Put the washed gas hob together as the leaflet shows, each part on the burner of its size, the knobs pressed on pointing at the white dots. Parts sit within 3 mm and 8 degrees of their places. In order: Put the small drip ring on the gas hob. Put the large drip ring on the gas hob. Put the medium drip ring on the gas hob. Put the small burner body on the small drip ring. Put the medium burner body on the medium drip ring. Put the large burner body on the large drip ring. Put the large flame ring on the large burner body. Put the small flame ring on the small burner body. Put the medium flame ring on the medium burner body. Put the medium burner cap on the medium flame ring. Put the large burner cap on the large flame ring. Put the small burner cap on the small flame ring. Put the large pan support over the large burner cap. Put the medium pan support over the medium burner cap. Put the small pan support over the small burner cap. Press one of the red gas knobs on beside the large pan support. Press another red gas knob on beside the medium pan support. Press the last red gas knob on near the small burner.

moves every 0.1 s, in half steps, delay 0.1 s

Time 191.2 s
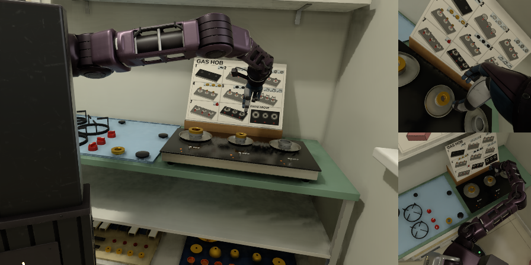C519 R549558488494600501515500599052t512507604i520571605m505571605r492534555l482533550e510499413

R485496513499494498500
R468494531497486497500
R442492552495476497500
R414492572492466496500
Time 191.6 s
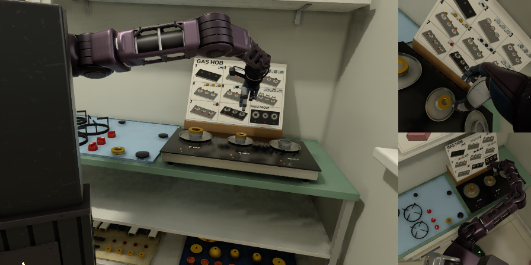C519 R545557491495600500509500600052t512507604i520571605m505571605r492534555l482533550e510499414

R386494585488456494500e498486564
R360502591485446494500
R333512587483438495500e494496585
R313524575483432495500
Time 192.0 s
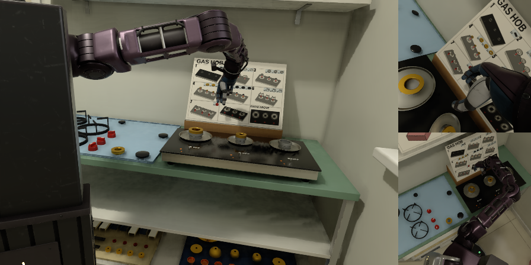C519 R523557506500600491479509597052t512507604i520571605m505571605r492534555l482533550e510496425

R297534558485428497500e491516590
R287542537486424499500e486528591
R290546511486426501500e484540585
R298548487490428503500e484556575
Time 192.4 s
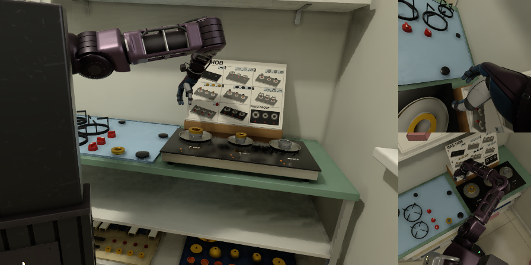C519 R485564515510598482437520575052t512507604i520571605m505571605r492534555l482533550e508498442

R312542465492432506500e485564564
R333534450496438508500
R357524441500444510500
R378516439507452512500
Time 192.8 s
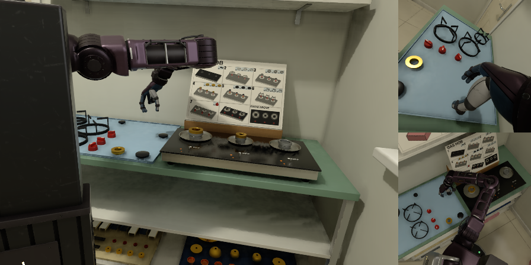C519 R452572508515597483411520540052t512507604i520571605m505571605r492534555l482533550e505510455

R402510440510462512500
R423504447510470512500
R444500453510478510500
R458496462510484510500
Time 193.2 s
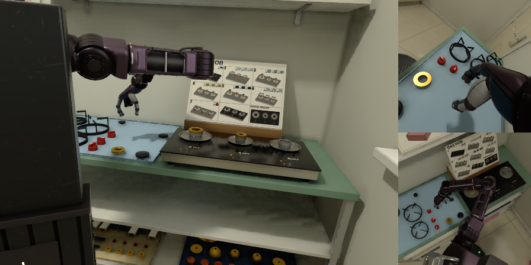C519 R434574497511599493402512518052t512507604i520571605m505571605r492534555l482533550e504519458

R472496469511490507500
R483496475508494506500
R489496483505498503500
hold
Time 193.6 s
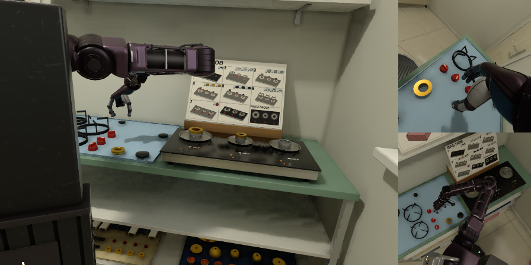C519 R429573491507600500401507512052t512507604i520571605m505571605r492534555l482533550e504517457

R495498497
R497500500500500500500
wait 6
R494498499
R490498500500498500500 B499499498
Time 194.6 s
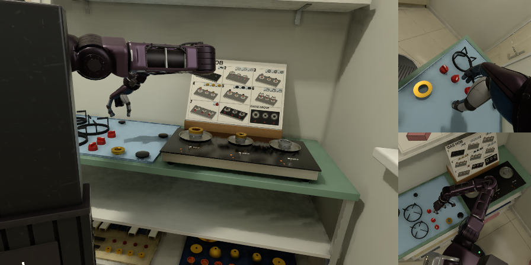C519 R429573491506600500401506512052t512507604i520571605m505571605r492534555l482533550e504515456

R486500501 B499498496
R484500503500496500500 B498497494
R478500502 B498496493
R473500504500496500500 B497495491
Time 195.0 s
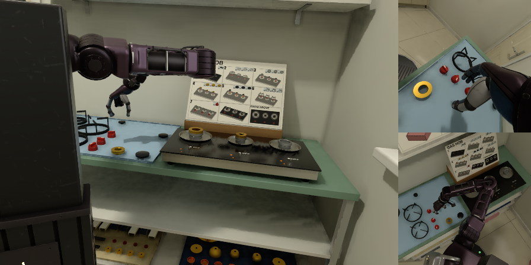C519 R429573491506600500401506512052t512507604i520571605m505571605r492534555l482533550e505519457

R465500505500496500500 B497494489
R462500508500494500500 B496493488
R459500507500494500500 B495493487
R455500508500494500500 B495492485
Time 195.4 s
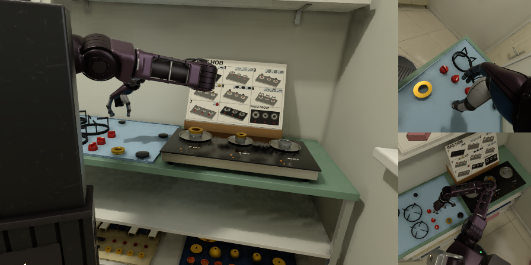C519 R429573491506600500401506512052t512507604i520571605m505571605r492534555l482533550e506530457

R449498508502494499500 B495491483
R445498509502492499500 B494490482
R442500511500490500500 B493490481
R439500508500490500500 B493489480
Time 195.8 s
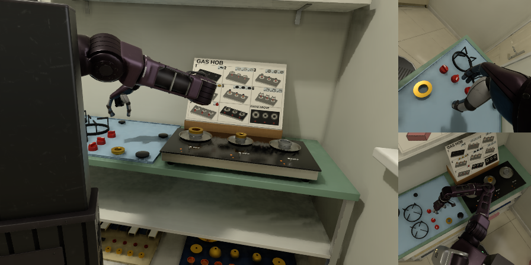C519 R429573491506600500401506512052t512507604i520571605m505571605r492534555l482533550e506540459

R435500509500490500500 B493489478
R434498510501492502500 B493488477
R430498513501490502500 B493488476
R429498511500490500500e443516547 B492487476
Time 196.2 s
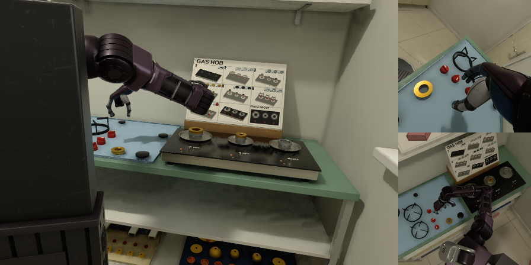C519 R429573491506600500401506512052t512507604i520571605m505571605r492534555l482533550e505548461

R428500513500490500500 B492487476
R426498511502490499500e444500548 B492487476
R426500511501488502500 B492487475
R425498512501488502500e443494544 B491487474
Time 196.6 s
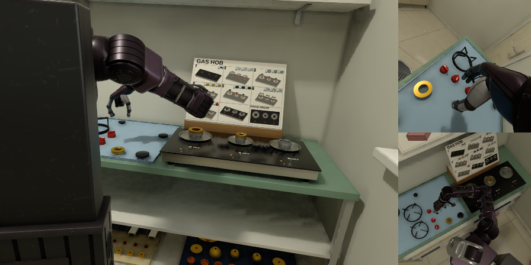C519 R429573491506600500401506512052t512507604i520571605m505571605r492534555l482533550e504550463

R422498512501488502500 B491486474
R424498511502490499500 B492486474
R424500511500490500500e438498541 B492486475
R426500514500490500500 B492487475
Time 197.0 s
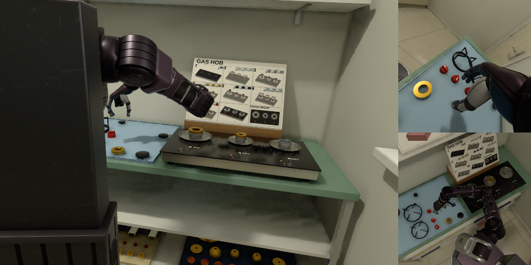C519 R429573491506600500401506511052t512507604i520571605m505571605r492534555l482533550e505550463

R428498513501488502500 B492487476
R428498510501488502500 B492487476
R431498510501490502500 B492488476
R431500510502490499500 B492488477
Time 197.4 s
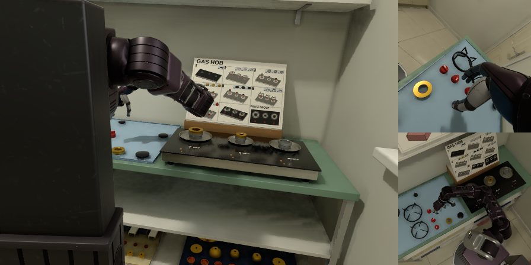C519 R429573491506600500401506511052t512507604i520571605m505571605r492534555l482533550e504550462

R434498510502492499500 B493488478
R435500509500492500500 B493489479
R442498511501492502500 B494490480
R442500508501492502500 B494490481
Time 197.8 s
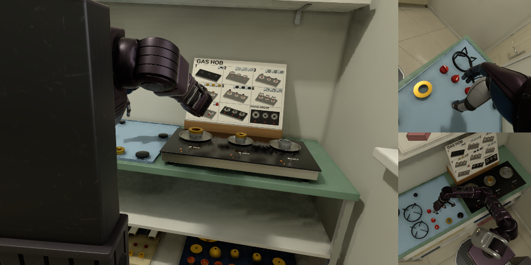C519 R429573491506600500401506512052t512507604i520571605m505571605r492534555l482533550e503549459

R447498507500492500500 B494490482
R452500508500492500500 B494491484
R455498505502494499500 B495492485
R458500506503494500500 B496493487
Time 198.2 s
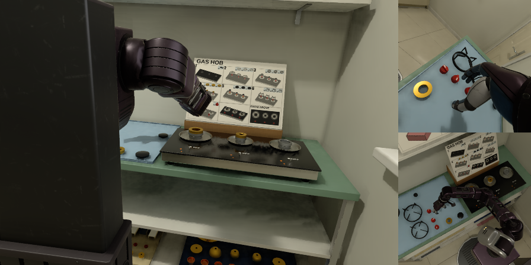C519 R429573491506600500401506511052t512507604i520571605m505571605r492534555l482533550e502547456

R463500505 B497494488
R468500505500496500500 B497495490
R474498503500496500500 B497496492
R478498502500496500500 B498496493
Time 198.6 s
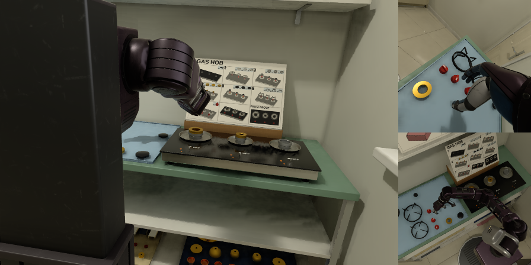C519 R429573491506600500401506512052t512507604i520571605m505571605r492534555l482533550e501546454

R483500501 B498497495
R488500502 B499498497
hold
hold
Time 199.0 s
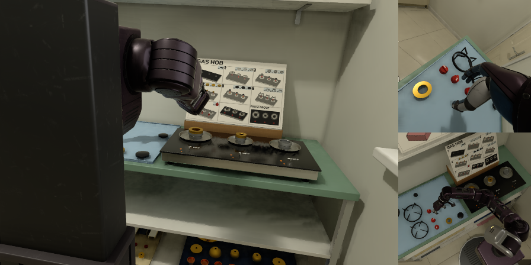C519 R428573491506600500401506512052t512507604i520571605m505571605r492534555l482533550e500546453

hold
hold
hold
R500506487500502500500t500496500i500505500m500505500e513500497
R501516476501504502500e527500496
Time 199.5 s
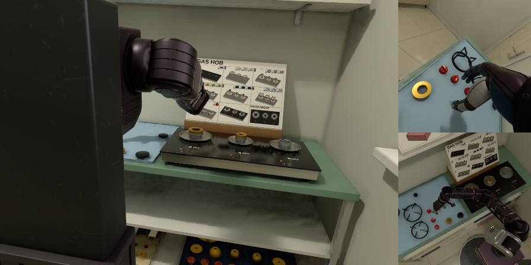C519 R428573491506600500401506512052t512507604i520571605m505571605r492534555l482533550e500546454

R504530463501506504500m500504500e545500492
R506542454501508504500e552502488
R508554447501510507500e553512480
R507564442501510507500
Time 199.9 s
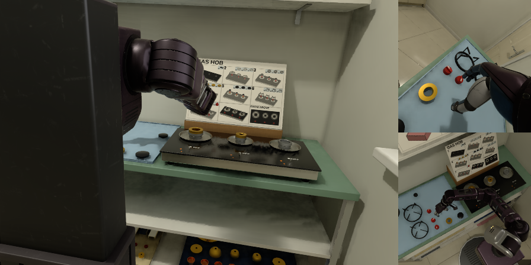C519 R429578485504600501401504515060t512503604i520576605m505576605r492534555l482533550e507546452

R505568449501510507500
R504566461501508504500
R503556475
R502546483501504502500
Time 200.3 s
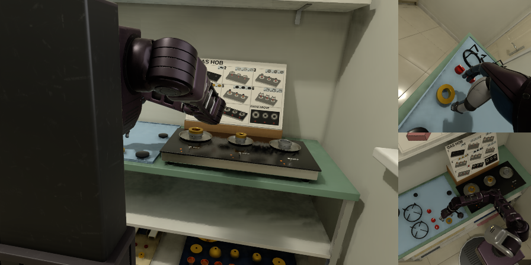C519 R430590476500600502402500522060t512503604i520576605m505576605r492534555l482533550e514553446

R500534490
R499526496
R497514500
R497506500
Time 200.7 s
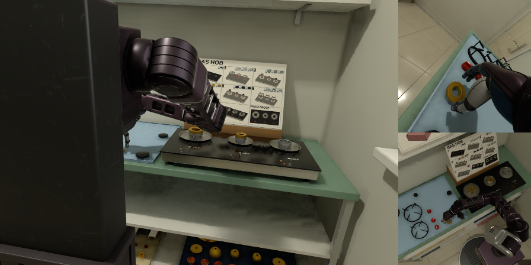C519 R431598474499600502403499523060t512503604i520576605m505576605r492534555l482533550e515557443

hold
hold
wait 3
R497500497
hold
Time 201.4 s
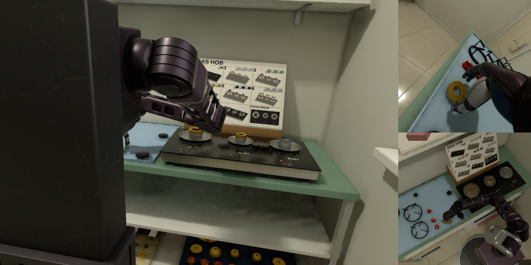C519 R430598474499600502403499523060t512503604i520576605m505576605r492534555l482533550e515557443

hold
R499500498
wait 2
R499506498
R500512500497500500500
R500516500
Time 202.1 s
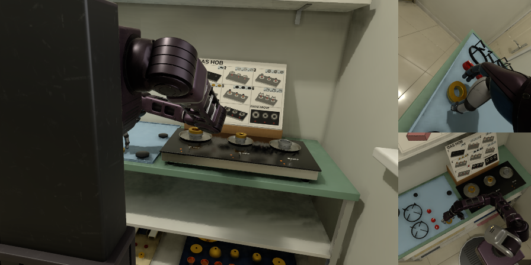C519 R430599474499600502403499523060t512503604i520576605m505576605r492534555l482533550e515558443

R498516501
R499516498
R499512498
R499506498
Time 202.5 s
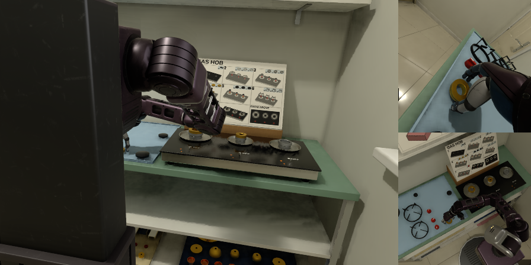C519 R431602474499600501403499523060t512503604i520576605m505576605r492534555l482533550e514559442

hold
hold
Rt500506500i500495500m500495500
hold
Ri500495500m500495500
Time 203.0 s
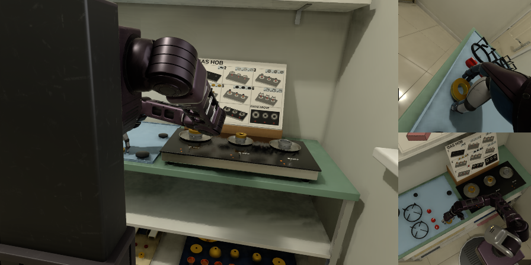C519 R431603474499600501403499523058t512504604i520575605m505575606r492534555l482533550e514559442

Rt500505500i500495500m500495500
Rt500505500i500495500m500495500
Ri500495500m500500499
Rt500502500i500499500m500499499
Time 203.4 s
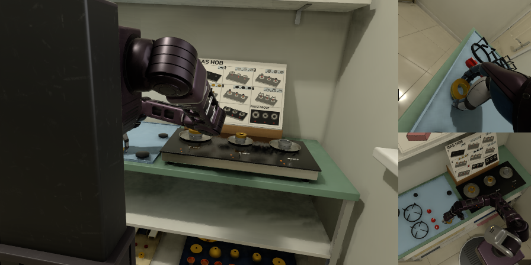C519 R431603474499600501403499523046t512510604i520569605m505569606r492534555l482533550e514559442

Rt501508499i499497500m500496499r500500499l500500499
Rt501514498i499494499m500493499r500500497l500500498
Rt501515498i499493499m500492499
Rt501515498i499491499m500491499l501500498
Rt501515498r500500498l501500498
Rr500500498
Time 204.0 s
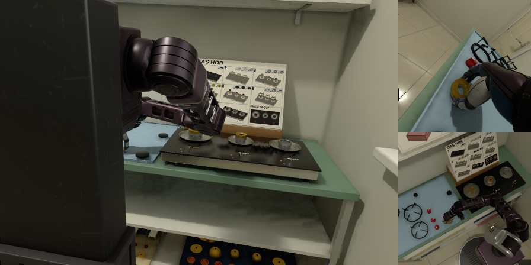C519 R431603474499600501403499523043t513512604i520568605m505568605r492534552l483533547e514559442

Rt501516498r500500498l500500498
hold
Rr500500498l500500498
R499488498
R499474498
R500452500r499501499l500501499
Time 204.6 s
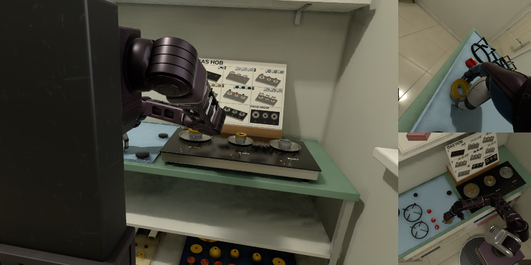C519 R431602474499600501403499523043t513512604i520567605m505568605r492534549l483533545e514559442

R506438501
R517420502500504500500
R533412502500508500500
R559412503500516500500r500501499l500501499
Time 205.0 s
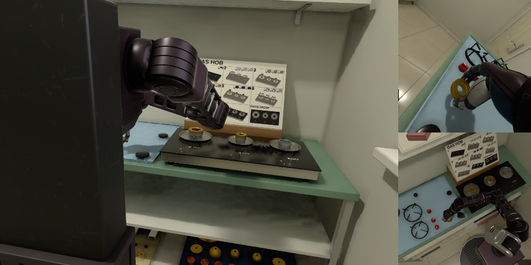C519 R433590475499600501403499525043t513512605i520567605m505568605r491535548l482534544e516554444

R585422503500522500500e575454485
R603438506500528500500
R609452507500532500500
R613466506499534498500
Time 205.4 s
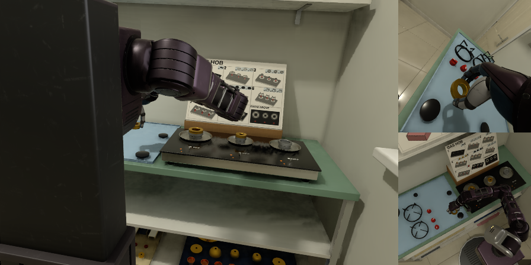C519 R449576476499600502408498539043t513512605i520567605m505568605r491535547l482535543e529546442

R615476505499534498500
R613482503499534498500
R612486504500534500500
R612488504502534499500
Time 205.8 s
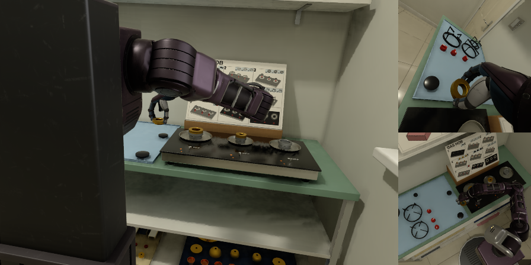C519 R471571477499600501419499559043t513512605i520567605m505568605r491535547l482535543e544542431

R615490505502534499500
R614494500499534498500t500516497r500501499
R617496500499536498500
R617494500499536498500
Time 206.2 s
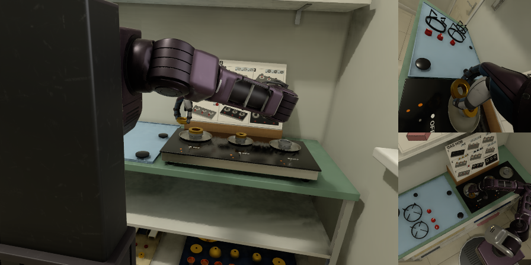C519 R493570478500600502435499576043t512512604i520567605m505568605r492536547l482535543e556538416

R618494502500534500500
R620494505502534499500
R620500505500534500500e523466443
R620502505499532498500
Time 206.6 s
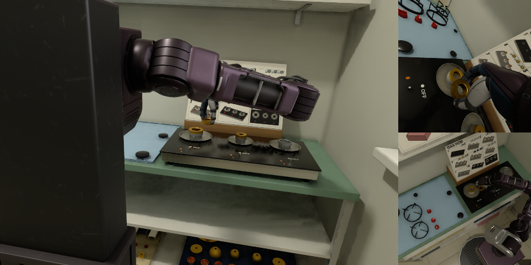C519 R516569479500600502454499589043t512512604i520567605m505568605r492536547l482535543e562532403

R619502504500532500500
R618502502502532499500
R618502499502532499500
R617504498499532498500
